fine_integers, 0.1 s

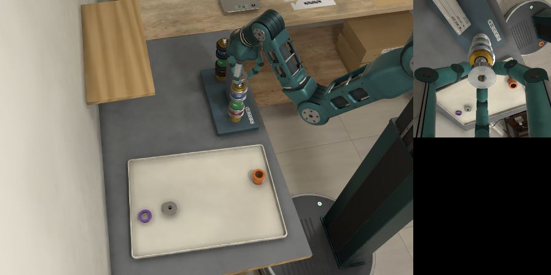R 373 -308 249, 0 1 -100, -48 88 1, 37, tips 0 -27 152, 23 13 152, -23 14 152. Base. Camera 645 484 1124, -12 -55 -83, -98 19 2
37259,-30786,24853,7824,-30419,-98,3714,0,-2689,15185,2304,1330,15166,-2348,1356,15171,0,0,0

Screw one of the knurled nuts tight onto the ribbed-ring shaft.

37255,-30902,24127,7815,-30416,-5,2242,0,-2071,14968,1519,789,14864,-1469,768,14788,1,2,-1
